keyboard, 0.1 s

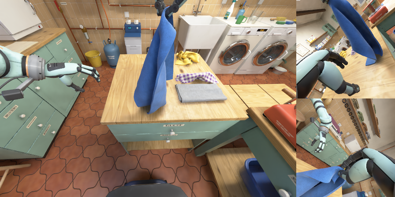R 38 37 260, -21 93 31, -90 -31 32, 0, tips 15 36 102, 18 50 105, 4 47 104. L -208 243 268, 33 93 19, -80 38 -46, 54, tips 12 -6 104, 18 -73 105, 3 -73 105. Base. Head -3 34. Camera 1242, 1 77 64, 100 -1 0

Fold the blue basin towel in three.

R> d1 f1 s7 q3 l1 x1 L> d2 r2 s4 e2
